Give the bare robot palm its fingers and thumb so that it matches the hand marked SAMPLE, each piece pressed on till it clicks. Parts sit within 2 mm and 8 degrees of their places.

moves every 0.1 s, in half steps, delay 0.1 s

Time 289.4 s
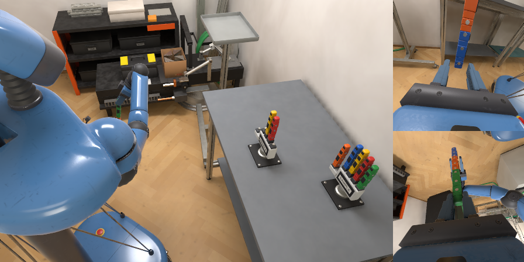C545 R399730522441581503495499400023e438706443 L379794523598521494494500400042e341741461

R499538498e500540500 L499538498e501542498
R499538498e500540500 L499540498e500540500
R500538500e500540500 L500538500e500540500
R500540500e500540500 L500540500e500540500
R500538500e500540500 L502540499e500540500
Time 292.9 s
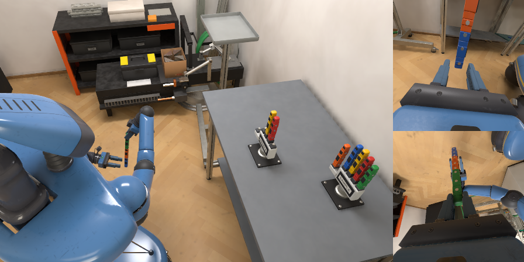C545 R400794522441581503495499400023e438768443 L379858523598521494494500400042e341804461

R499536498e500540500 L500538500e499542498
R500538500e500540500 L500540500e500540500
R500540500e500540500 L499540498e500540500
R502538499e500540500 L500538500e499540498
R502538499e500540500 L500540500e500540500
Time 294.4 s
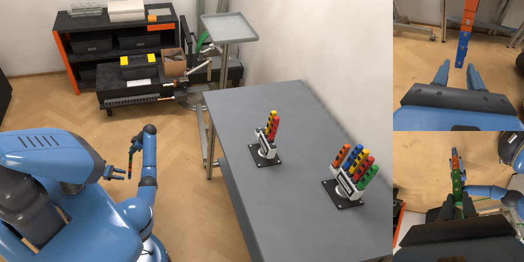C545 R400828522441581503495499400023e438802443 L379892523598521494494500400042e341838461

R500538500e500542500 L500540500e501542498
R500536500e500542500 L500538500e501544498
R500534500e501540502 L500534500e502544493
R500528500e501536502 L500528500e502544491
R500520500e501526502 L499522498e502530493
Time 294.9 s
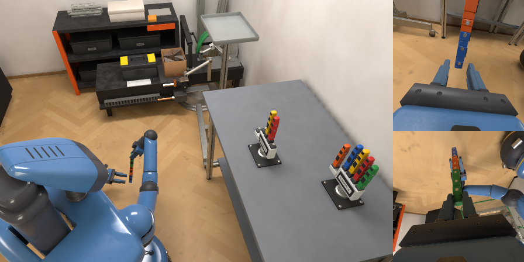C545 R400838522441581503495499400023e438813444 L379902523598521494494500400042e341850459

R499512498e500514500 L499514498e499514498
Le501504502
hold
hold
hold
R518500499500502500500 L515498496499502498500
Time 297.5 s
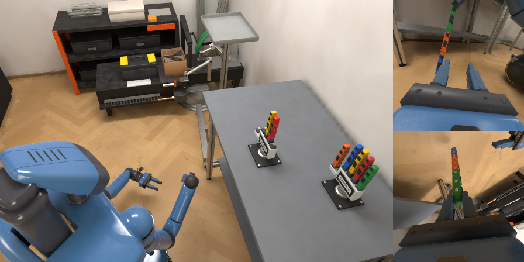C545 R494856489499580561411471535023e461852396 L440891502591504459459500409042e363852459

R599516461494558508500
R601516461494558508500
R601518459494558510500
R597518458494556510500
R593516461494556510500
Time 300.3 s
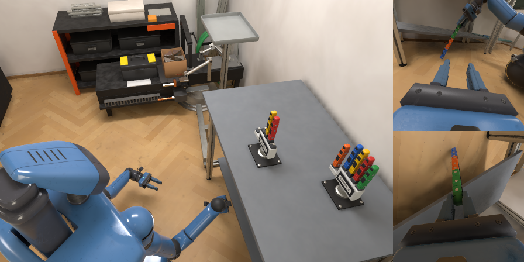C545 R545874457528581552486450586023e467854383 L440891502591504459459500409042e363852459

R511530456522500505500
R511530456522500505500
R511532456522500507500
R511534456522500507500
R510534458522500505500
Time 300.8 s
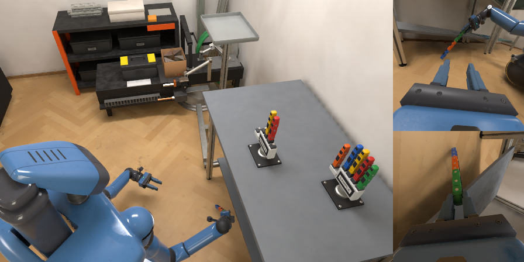C545 R548883444524570568489433573023e462857374 L440891502591504459459500409042e363852459

R510536460522500505500
R509540463522502507500
R509540464522502507500
R508540467522500505500
R508542467522500505500
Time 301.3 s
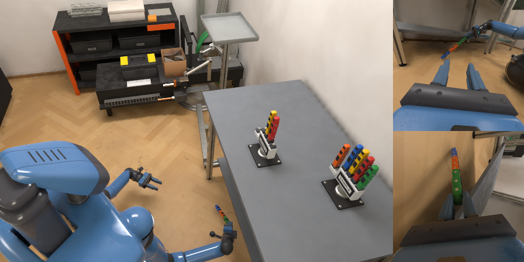C545 R551894434521555581493418557023e460858370 L440891502591504459459500409042e363852459

R508544469522500507500
R507544471522500507500
R505546472522502505500
R503546470522506505500
R503544470520510505500
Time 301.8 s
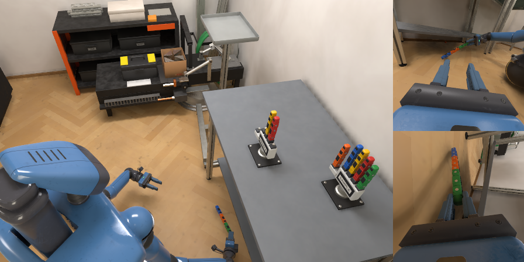C545 R552907426521538590498408539023e466856367 L440891502591504459459500409042e363852459

R501542471520512505500
R498536469518514504500
R496534468515516502500
R494532470515518500500
R495528472515518500500
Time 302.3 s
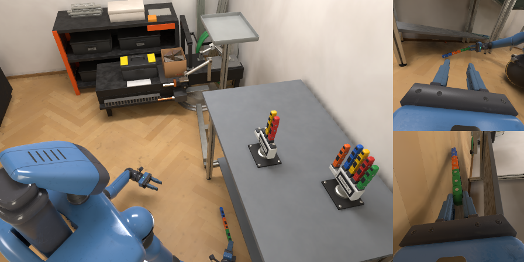C545 R552918417533524591505403524023e469856365 L440891502591504459459500409042e363852459

R494522477511516501500
R497516482508514500500
R497512488506510500500
R498506492504506501500
hold
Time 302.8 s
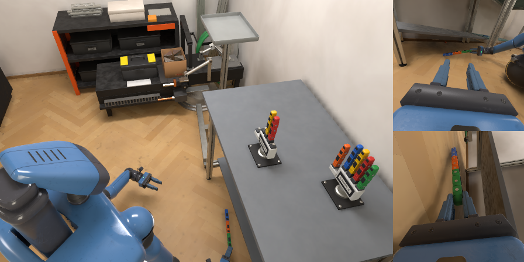C545 R551923413543519588508402517023e469855364 L440891502591504459459500409042e363852459

hold
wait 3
R505498497504504499500
R514496492504508499500
R527496485502514499500
R538496478502520499500
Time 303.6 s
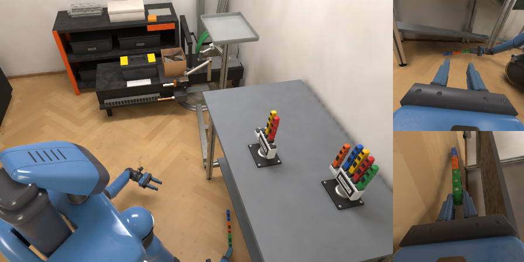C545 R553923411547518586509402516023e469855364 L440891502591504459459500409042e363852459

R540498473502524499500
R540498471500526500500
R537498469500526500500
R537498468502524499500
R536498466502524499500
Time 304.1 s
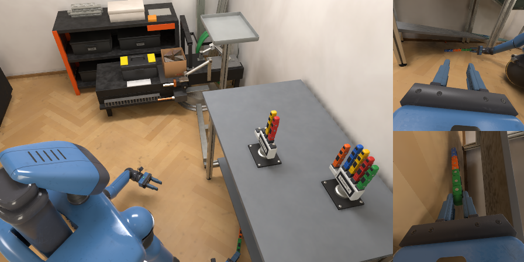C545 R564923403566519573512402514023e469855364 L440891502591504459459500409042e363852459

R534496464502526499500
R532496463502526499500
R529498461501526498500
R529498459501526498500
R526498458502524499500
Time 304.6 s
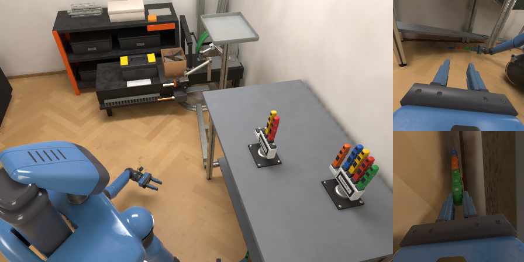C545 R573923393582518555515402510023e469855364 L440891502591504459459500409042e363852459

R524496457502524499500
R521498455502526499500
R519498456500526500500
R517496456499524498500
R514496459501520498500
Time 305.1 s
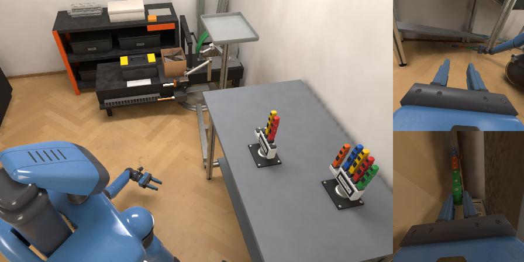C545 R580923380592519534518402507023e469855364 L440891502591504459459500409042e363852459

R510498466501518498500
R507496478501512498500
R503496487502508499500
hold
R500498500499500498500
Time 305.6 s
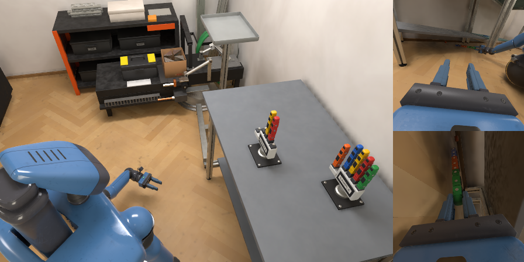C545 R582923374596519522518402504023e469855364 L440891502591504459459500409042e363852459

R500498500
hold
hold
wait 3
B501499500
hold
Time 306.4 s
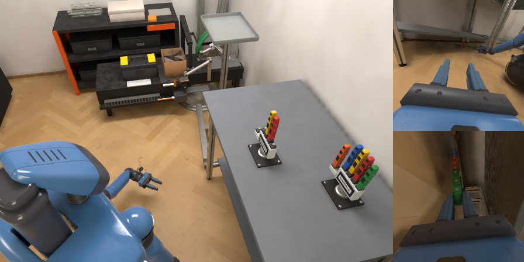C545 R582923374596518522518402505023e469855364 L440891502591504459459500409042e363852459

B502499500
B502499500
B503499500
B503498500
B503498500
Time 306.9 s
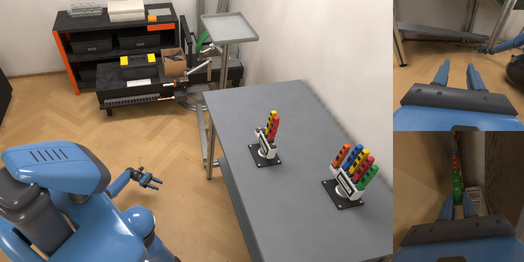C545 R583923374596518522518402505023e471855365 L441891503591504459459500409042e365852459

B503498500
B504498500
B504498500
B504498500
B504498500
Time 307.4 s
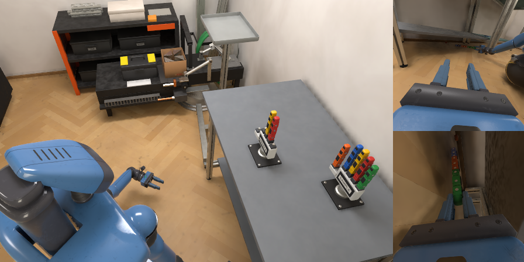C545 R585923375596518522518402505023e473855366 L443891504591504459459500409042e367852460

B504497500
B504497500
B505497500
B505498500
B505498500
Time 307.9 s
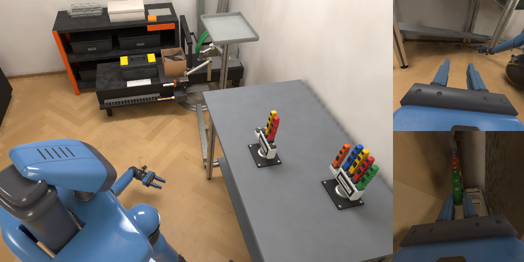C545 R588923377596519522518402505023e475855367 L446891505591504459459500409042e369852462

B504497500
B504497500
B504497500
B505498500
B504498500
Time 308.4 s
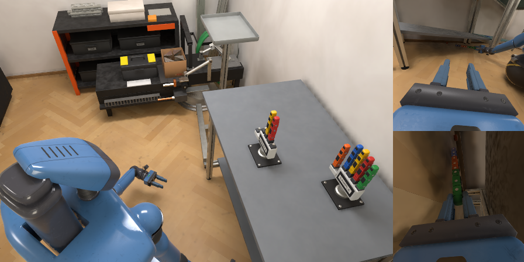C545 R590923378596518522518402505023e478855368 L448891506591504459459500409042e372852463

B504498500
B503498500
B503498500
B503498500
B503498500
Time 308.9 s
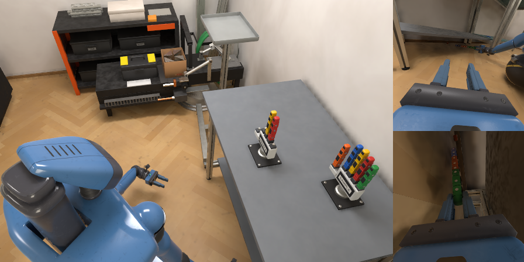C545 R592923379596518522518402505023e480855369 L450891507591504459459500409042e374852464

B503499500
B502499500
B502499500
hold
hold
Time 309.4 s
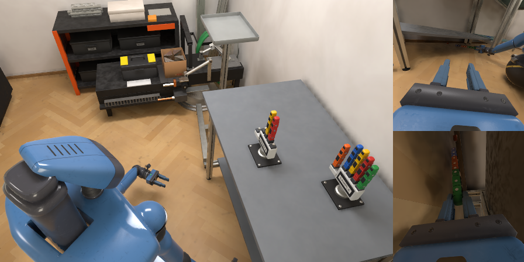C545 R593923380596519522518402505023e481855370 L451891508591504459459500409042e375852465

hold
B501499500
hold
B502499500
B504498500
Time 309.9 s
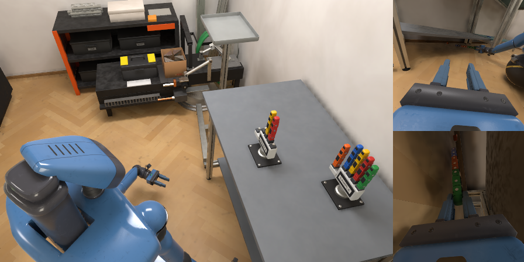C545 R594923380596518522518402505023e482855370 L452891508591504459459500409042e375852465

B505497500
B506496500
B507496500
B508496500
B508495500
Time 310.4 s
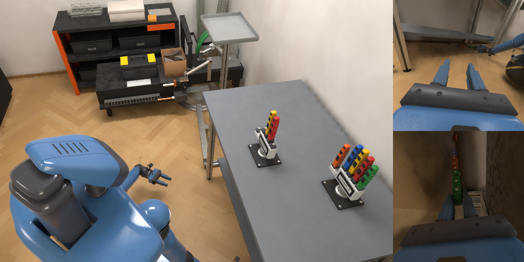C545 R598923382596519522518402505023e485855372 L456891510591504459459500409042e379852467

B509495500
B509495500
B508495500
B508495500
B507496500
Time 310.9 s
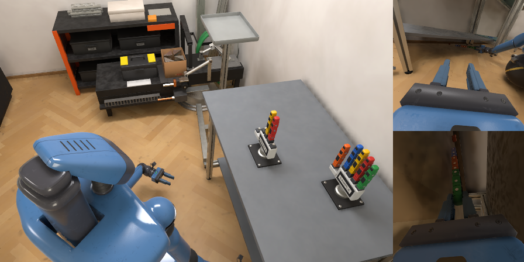C545 R603923384596518522518402505023e490855375 L461891512591504459459500409042e384852469

B507496500
B506497500
B504498500
B502498500
hold
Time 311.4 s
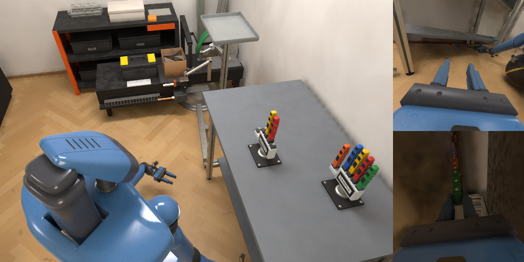C545 R605923386596518522518402505023e493855376 L463891514591504459459500409042e387852471

B501500500
B502500500
B503499500
B504497500
B505496500
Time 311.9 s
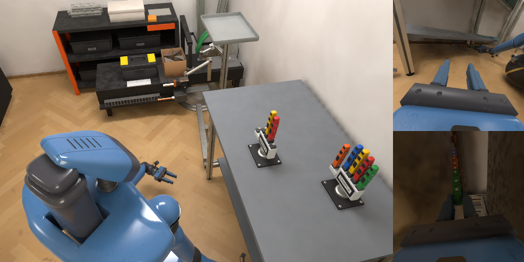C545 R607923386596518522518402505023e494855377 L465891515591504459459500409042e388852471

B506496500
B507496500
B508496500
B509495500
B509495500
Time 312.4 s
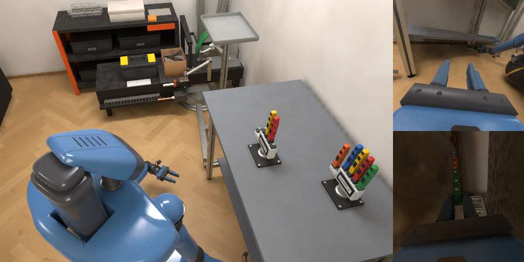C545 R611923388596518522518402505023e498855379 L469891517591504459459500409042e392852473

B509495500
B508495500
B508496500
B507496500
B506496500
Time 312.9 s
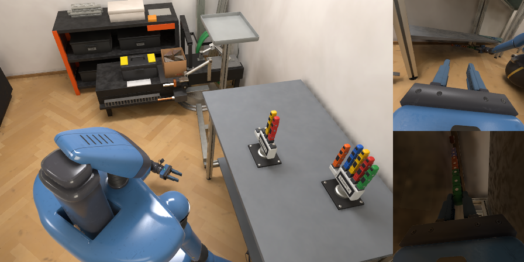C545 R615923391596518522518402505023e503855381 L473891519591504459459500409042e397852476

B505497500
B504498500
hold
B501499500
hold
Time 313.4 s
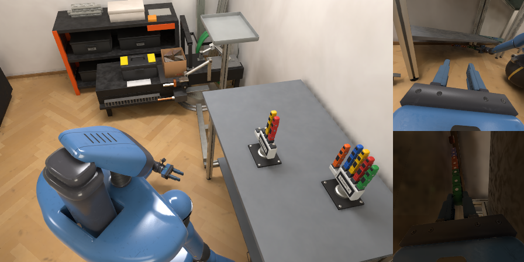C545 R617923392596518522518402505023e505855382 L475891520591504459459500409042e399852477

B503499500
B505498500
B506496500
B507495500
B508495500
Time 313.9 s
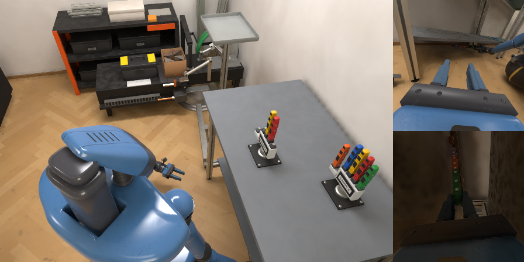C545 R620923393596518522518402505023e508855383 L478891521591504459459500409042e402852478

B508496500
B507496500
B506496500
B505497500
B503499500
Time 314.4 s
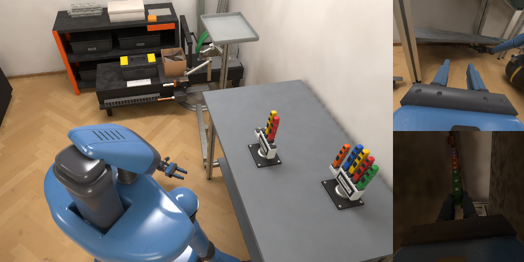C545 R624923395596519522518402505023e511855385 L482891523591504459459500409042e405852480

hold
hold
hold
R502500501500500500500
R505500503
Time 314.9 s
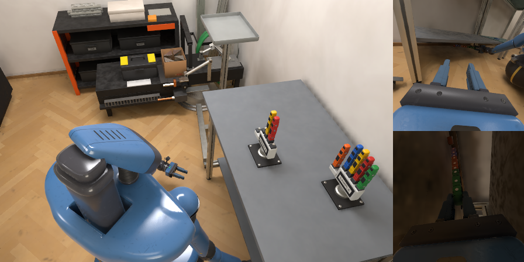C545 R624923395596519522518402505023e512855386 L482891524591504459459500409042e406852480

R508498506
R508498508
R509498510
R509498512
R506498515502496499500
